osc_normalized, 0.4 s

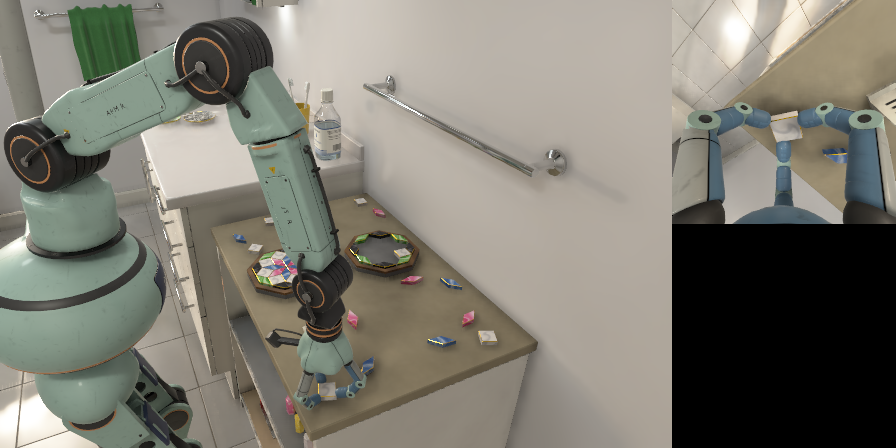R 320 -346 13, 0 0 -100, 92 39 0, 33, tips 0 -25 132, 22 12 132, -22 12 132. Base. Camera 73 -918 732, 37 78 -51, 90 -43 -1

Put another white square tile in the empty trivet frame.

[0.245, 0.229, 0.207, 0.003, -0.001, -0.079, 0.74, 0.000, 0.000, 0.000, 0.000, 0.000, 0.000, 0.000, 0.000, 0.000, 0.000, 0.000, 0.000]
